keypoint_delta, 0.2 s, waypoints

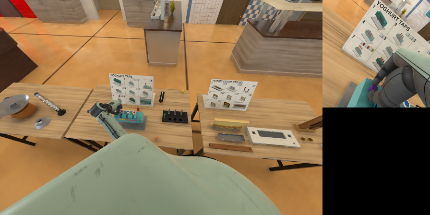R -361 741 478, 1 100 4, 15 -5 99, 5, tips 19 40 148, 21 75 150, 8 54 76, -14 51 67. Base. Head 53 55. Camera 902, 0 82 57, 100 0 0

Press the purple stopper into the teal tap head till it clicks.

R502486501499501496501500505t500500499i500500499m500499501r500499501 B500500500 E499500
